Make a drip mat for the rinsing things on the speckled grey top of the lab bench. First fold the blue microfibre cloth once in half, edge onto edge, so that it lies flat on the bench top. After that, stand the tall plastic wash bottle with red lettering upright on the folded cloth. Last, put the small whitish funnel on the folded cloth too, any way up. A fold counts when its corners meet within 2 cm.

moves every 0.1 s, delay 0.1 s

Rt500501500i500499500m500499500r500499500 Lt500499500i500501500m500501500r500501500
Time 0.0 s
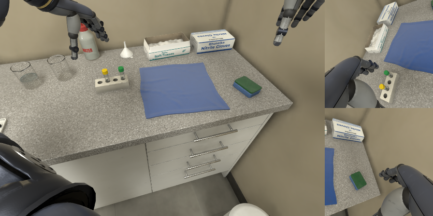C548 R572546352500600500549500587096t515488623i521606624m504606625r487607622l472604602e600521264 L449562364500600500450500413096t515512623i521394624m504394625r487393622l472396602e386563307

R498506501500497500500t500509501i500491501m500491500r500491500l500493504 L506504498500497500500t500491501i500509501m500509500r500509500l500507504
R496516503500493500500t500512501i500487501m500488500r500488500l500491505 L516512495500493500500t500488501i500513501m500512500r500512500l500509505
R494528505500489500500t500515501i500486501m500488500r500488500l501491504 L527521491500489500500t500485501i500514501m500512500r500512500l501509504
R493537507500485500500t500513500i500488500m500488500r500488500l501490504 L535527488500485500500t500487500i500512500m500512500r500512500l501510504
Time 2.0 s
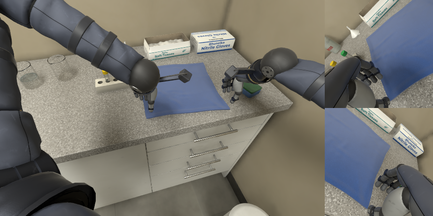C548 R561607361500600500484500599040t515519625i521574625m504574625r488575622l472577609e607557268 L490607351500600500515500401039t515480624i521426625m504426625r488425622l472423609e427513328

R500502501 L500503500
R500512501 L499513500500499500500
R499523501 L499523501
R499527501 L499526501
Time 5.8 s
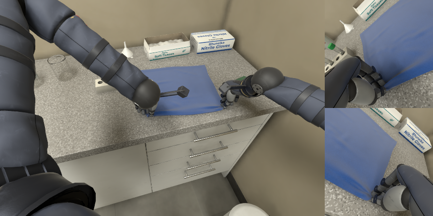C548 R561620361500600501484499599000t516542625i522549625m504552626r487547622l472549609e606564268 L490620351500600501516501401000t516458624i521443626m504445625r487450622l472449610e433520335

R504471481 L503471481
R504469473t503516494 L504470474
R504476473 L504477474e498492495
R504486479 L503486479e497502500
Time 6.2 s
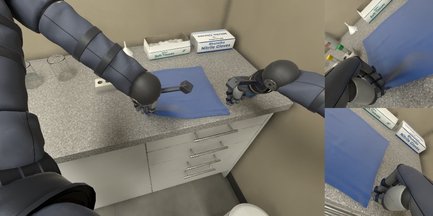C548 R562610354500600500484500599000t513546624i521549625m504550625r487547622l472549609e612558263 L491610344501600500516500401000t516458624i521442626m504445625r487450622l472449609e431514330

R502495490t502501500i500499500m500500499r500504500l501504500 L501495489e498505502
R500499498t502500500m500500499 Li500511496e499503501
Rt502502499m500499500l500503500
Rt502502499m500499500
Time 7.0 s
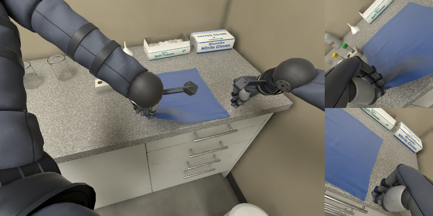C548 R563606348500600500484500599000t513543624i521550625m504550625r487551622l472553609e615556259 L492606338500600500516500401000t516457624i522442626m504446625r487450622l472449609e430515330

Rt501501499
R500500499m500499500
Rt501502499
hold
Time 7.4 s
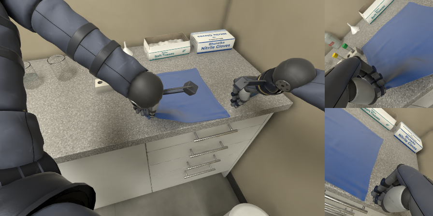C548 R563606348500600500484500599000t513543624i522550626m504551625r487551622l472553609e615556259 L492606338500600500516500401000t516457624i522442626m504446625r487450622l472449609e430515330

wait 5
Ri500501500
Rt501502499
hold
Rt501502499
hold
Ri501502500
Rm500499500
hold
Rt500503499
Rt500502499
hold
hold
hold
R498504502500499500500i501505501m500501500r500501500
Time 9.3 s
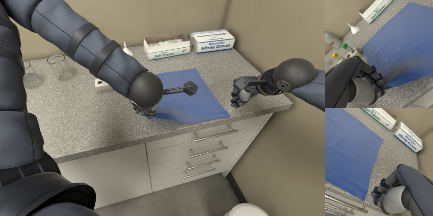C548 R563606348500600500484500599000t513542623i522549625m504549625r487551622l472553609e615556259 L492606338500600500516500401000t516457624i522442626m504446625r487450622l472449609e430515330

R495508504500497500500t500495500i502509502m500506500r500507500l499506500
R494510505500497500500t500485500i502517502m500512501r500516501l499513500
R495509505500497500500t500480500i501521501m500514500r500517500l500517500
R495508505500497500500i500516500m500511499r500511499
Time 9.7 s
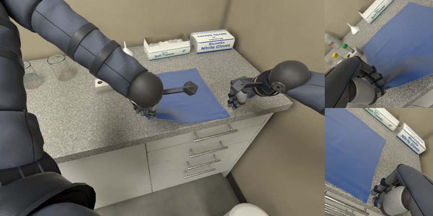C548 R561609350500600500481500598004t513537623i523555627m504555625r487558622l471559609e614557261 L492606338500600500516500401000t516457624i522442626m504446625r487450622l472449609e430515330

R494509505500497500500t501493501i499509499m500509500r500505499l501507500
R494509505500497500500i498502499
R495509505500497500500t501501501
R495509504500497500500
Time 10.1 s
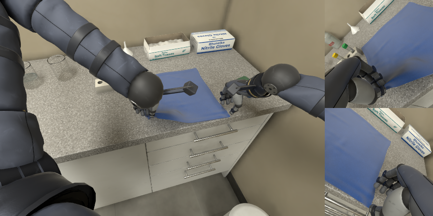C548 R559613352500600500477500597033t514522624i523571626m504568625r487569622l472572610e611559263 L492606338500600500516500401000t516457624i522442626m504446625r487450622l472449609e430515330

R496510503501497500500t501501500
R498511502
R499512501i500499500
R499512501t501501500
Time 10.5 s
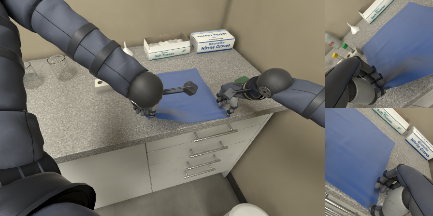C548 R557617353500600500473500596032t514523624i522570626m504569626r487569622l472572610e610562264 L492606338500600500516500401000t516457624i522442626m504446625r487450622l472449609e430515330

R499510500
R500506500
Ri499500500
R500503499499500500500t500501500
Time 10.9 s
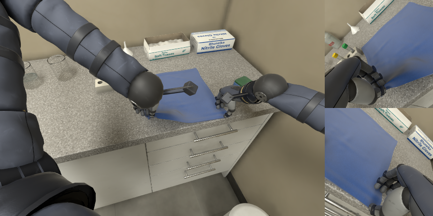C548 R557620354500600501473499596030t515524624i522569626m504569625r487569622l472572610e610564264 L492606338500600500516500401000t516457624i522442626m504446625r487450622l472449609e430515330

Ri499500499 L501500501
Rm501501500
hold
hold
Rt500505500i500497500m500496500r500495500l500495500
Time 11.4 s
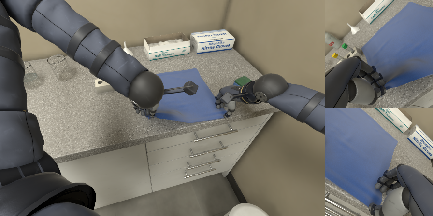C548 R557620354500600500473500596030t515524624i520569625m504569625r487569622l472572610e609564265 L492606338500600500516500401000t516457624i522442626m504446625r487450622l472449609e430515330

L500500500
Rt500505500m500496500r500495500l500495500
Rt500505500i500497500m500496500r500495500l500494500
Ri500497500m500496500r500495500l500494500
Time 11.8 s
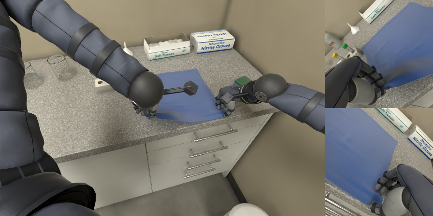C548 R557620354500600500473500596022t515529624i521567625m504565625r487564622l472566610e609564265 L492606338500600500516500401000t516457624i522442626m504446625r487450622l472449609e430515330

Rt500504500m500496500r500495500l500494500
Rt500505500i500497500m500496500r500495500l501494500
Rt500505500i500497500m500496500r500495500l501494500
Rt500505500i500497501m500496501r500495500l500494500
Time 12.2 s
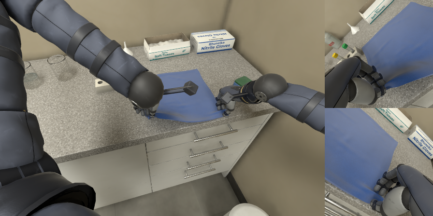C548 R557620354500600500473500596014t515533625i521563625m504560625r487557622l472558610e609564265 L492606338500600500516500401000t516457624i522442626m504446625r487450622l472449609e430515330

Rt500505499i500497500m500496500r500495500l500494499
Rt500506500i500495500m500495500r500495500l500494499
Ri500494500m500494500r500494500l500495500
Rt500505500r500495500
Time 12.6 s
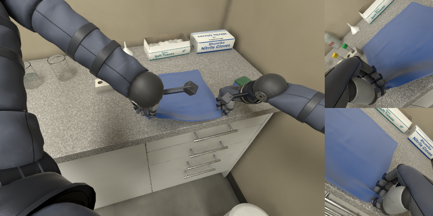C548 R557620354500600500473500596005t515538625i521559625m504555625r487551622l472551609e609564265 L492606338500600500516500401000t516457624i522442626m504446625r487450622l472449609e430515330

Rt500508500i500494500m500494500
Ri500493499m500493499
Rt500504498i500492499m500498499
Ri500492498
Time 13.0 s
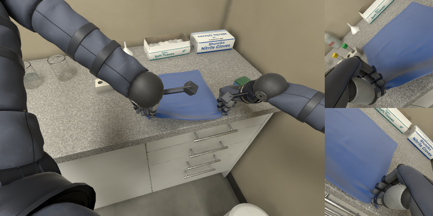C548 R557620354500600501473499596001t514538627i521555627m504553627r487547622l472549610e610564265 L492606338500600500516500401000t516457624i522442626m504446625r487450622l472449609e430515330

Rt501509498i500495499m500496498
Rt501519495i500493497m500494498
R501504499t502526493i499490496m500492497
R501501499t502528491i499488495m501491496
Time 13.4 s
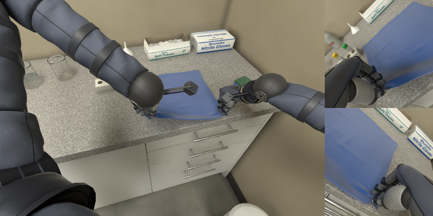C548 R557620354500600500473500596000t514539626i522554627m504553627r487547622l472549610e609564265 L492606338500600500516500401000t516457624i522442626m504446625r487450622l472449609e430515331

R501494499
R502486498
R501480497
R500479496
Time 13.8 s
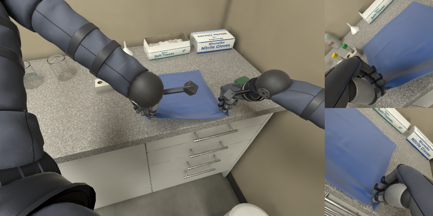C548 R557616353500600500473500596000t514541626i522554626m504553627r487547622l472549610e610562264 L492606338500600500516500401000t516457624i522442626m504446625r487450622l472449609e430515330

R500481497
R501486499
hold
hold
